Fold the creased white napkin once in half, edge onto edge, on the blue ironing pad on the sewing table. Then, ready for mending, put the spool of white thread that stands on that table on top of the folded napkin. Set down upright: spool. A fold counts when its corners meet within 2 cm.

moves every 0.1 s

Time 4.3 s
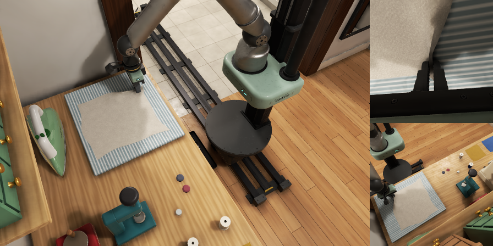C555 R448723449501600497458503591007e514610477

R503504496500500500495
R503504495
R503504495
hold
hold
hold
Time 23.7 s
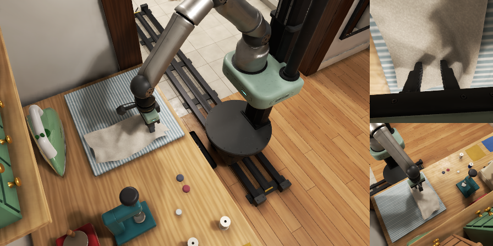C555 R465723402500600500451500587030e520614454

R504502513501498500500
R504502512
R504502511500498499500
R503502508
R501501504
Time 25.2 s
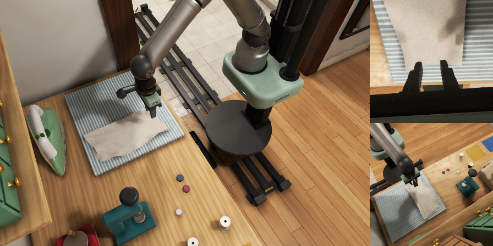C555 R467708408500600500448500586030e527607461

R480501487499501503500
R470502481498501504500
R464502479497502505500
R461502476497502505500
R459502475496502506500
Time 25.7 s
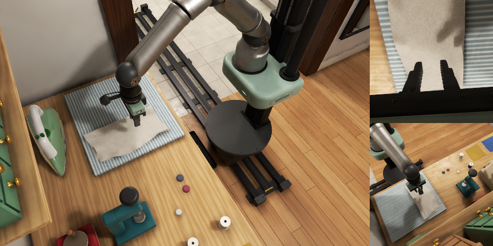C555 R450709398493600496451500587030e518616454

R459503475496502506500
R460505475497502506500
R464512477498501504500
R470517481
R477518486
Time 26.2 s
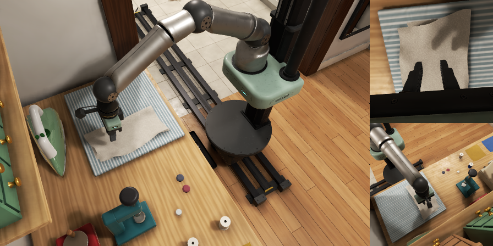C555 R430714385485599492453500588030e507634445

R484516489
R490513493
R495512497
R498512500
R499512501
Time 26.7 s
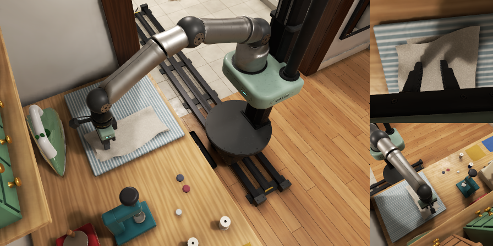C555 R425721382485599492453500588030e503644442

R497507504500502501500
R495502506500503501500
R494502508500504500500
R494502509500504500500
R496502506
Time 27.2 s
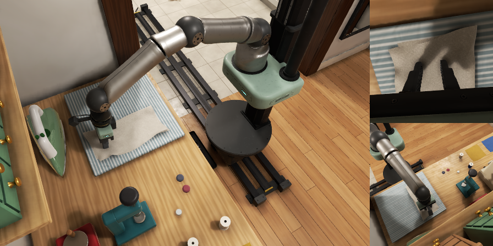C555 R423723385484598492458500591030e502644443

R498500503
R499493501
R499484501
R500477500
R500476500
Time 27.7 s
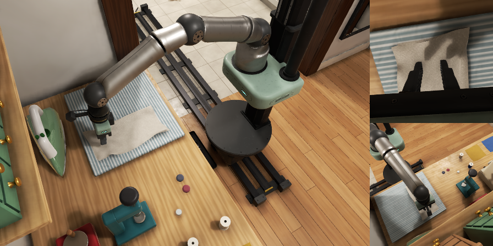C555 R422717386484598493458500591030e503642444

R501479500
R500483499
R500490499
hold
hold
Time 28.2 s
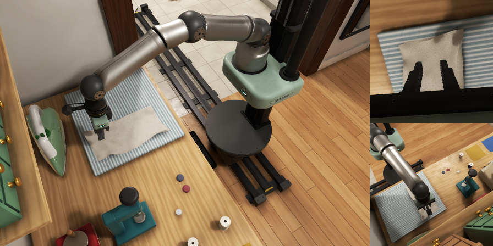C555 R422709385484598493458500591030e503640444

hold
R509499495500498500504
R520497490499496501510
R530494484498494502500
R536493481498493503508
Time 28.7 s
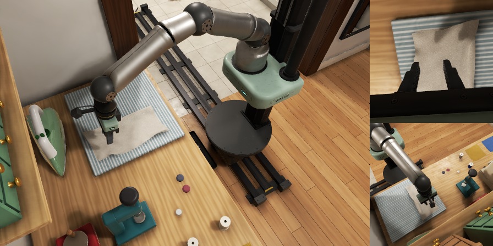C555 R432708380482598490452501588048e508633444

R542493478498491503500
R544492477498490503507
R544492477497491503500
R545492477497491503507
R545492477498490503500
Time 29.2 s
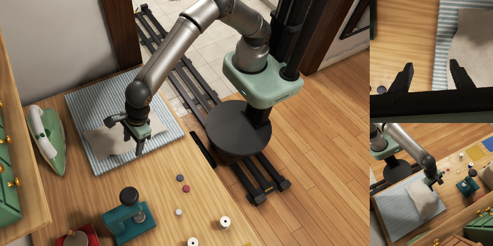C555 R457703368479596481437501578062e523619444

R545492476498490503508
R545493476498491503500
R545493477497491502507
R545493476497490502500
R544493476498491503503
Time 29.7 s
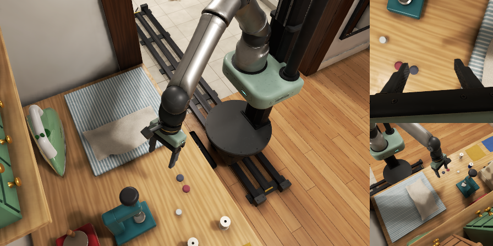C555 R482699355478594473424501565080e535611444

R544496474499493502500
R542498473499496501500
R541501471499498501500e514503487
R541503470
R540505469
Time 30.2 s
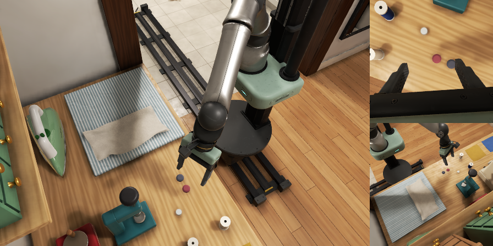C555 R505699339477593470420500560080e544611438

R540505469
R540505469
R540504469
R539504469
R537506471
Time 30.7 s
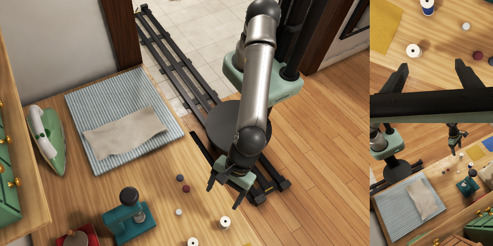C555 R527702322477593470420500560080e554619426

R526511476
R514516482
R503519488
R498518492
R497511497
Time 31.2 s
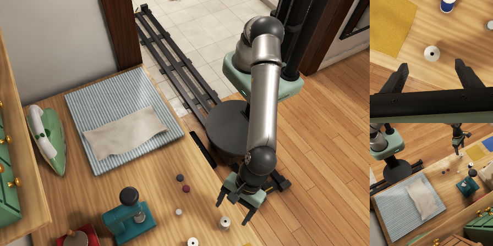C555 R532711315477593470420500560080e557627418

hold
hold
hold
R495508496
R492515492500500500491
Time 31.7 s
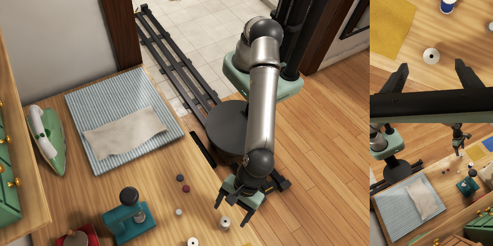C555 R531713313477593470420500560079e556629417

R492519491
R495517493500500500491
R496517495
R496516495
R497510497
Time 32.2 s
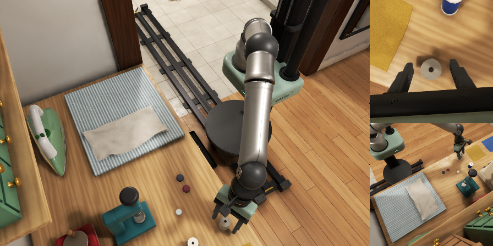C555 R528722310477593470420500560062e554637412

R499503499
hold
hold
R500500500500500500472
R499500500500500500460
R499500500500500500468
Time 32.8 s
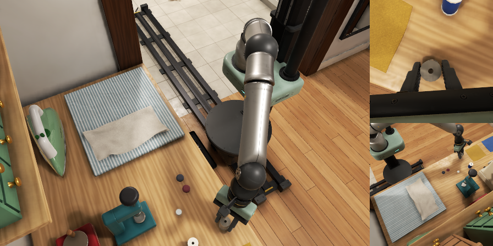C555 R528722310477593470420500560028e554637412

hold
hold
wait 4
R501489502
R502477504
R502469507
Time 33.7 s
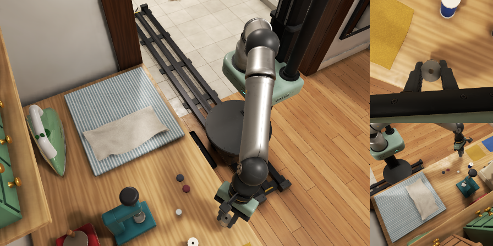C555 R528716311477593470420500560027e554634413

R498470510
R489475517
R479484526500501500500
R471491533500503500500
R466495537500503500500
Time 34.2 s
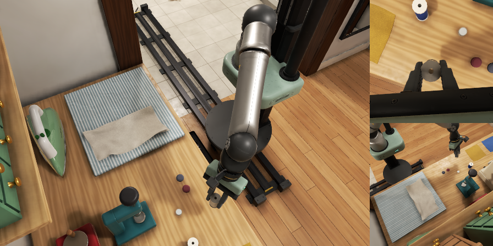C555 R518706324476592470422500562027e552622423

R464497539501502499500
R463498540501502499500
R464498540500503500500
R464497539500503500500
R463498539500502500500
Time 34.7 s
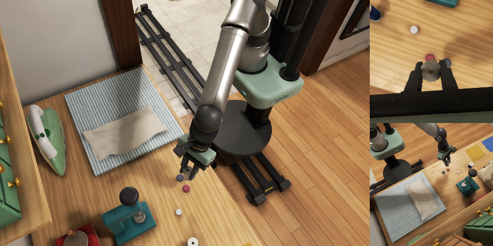C555 R497704346476593472425500566027e544612437

R462499538500502500500
R462500537501503500500
R461502537
R460503537500502500500
R460502536500502500500
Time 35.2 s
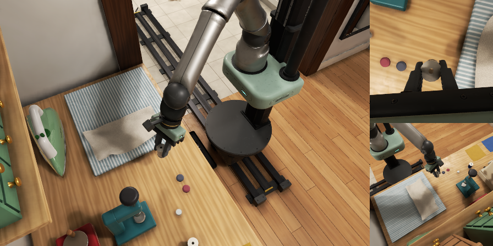C555 R476705367474593473427500569027e535608448

R461503535500502500500
R460504536500502500500
R460503537500503500500
R461503535
R464502533500502501500
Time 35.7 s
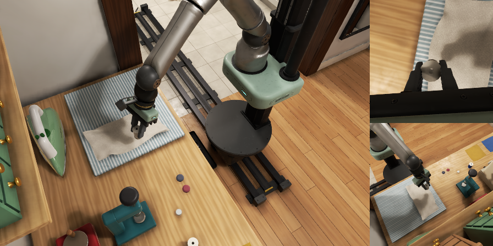C555 R454707386473593474430500572027e526609458

R467502530500502501500
R474502523
R481502517500501500500
R491501509
hold
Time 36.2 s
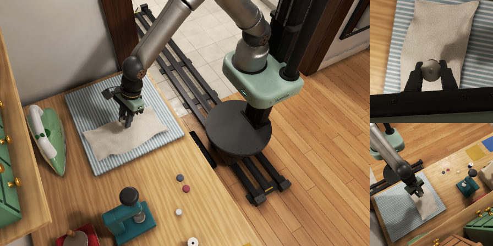C555 R443708396472593474432500573027e520610463

R500500499
hold
R500501500
R500508500
R500516500
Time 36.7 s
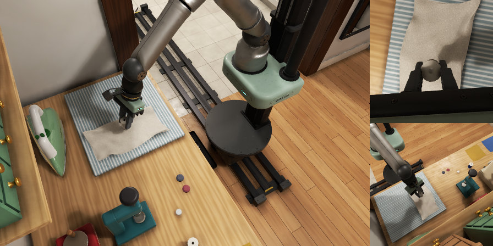C555 R443710396472593474432500573027e519611462

R500517500
R501514500
R500511500
R500510500
R500509500
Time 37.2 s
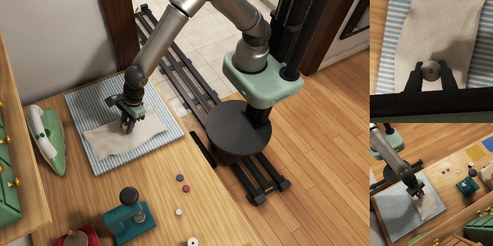C555 R443717395472593474432500573027e517613461

R500508500
hold
R500501500
hold
hold
R500501501500500500510
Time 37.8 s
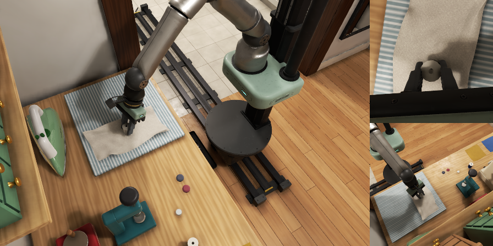C555 R443719395472593474432500573027e516614460

R500501501500500500509
R499500500
hold
R500499500500500500520
hold
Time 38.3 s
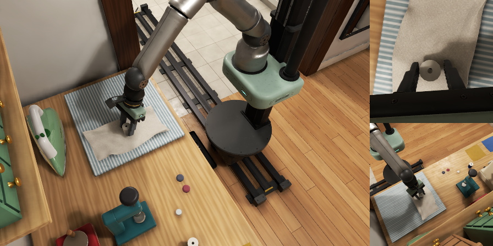C555 R443719396472593474432500573054e516614460

hold
hold
hold
R502493502
R505483504500500500504
R508475507
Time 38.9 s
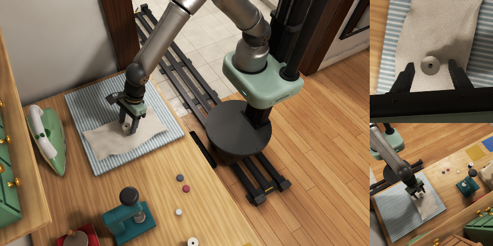C555 R445714397472593474432500573060e518612462

R510473508500500500504
R514473509
R517473509501500499504
R523472511
R529471513500500500503
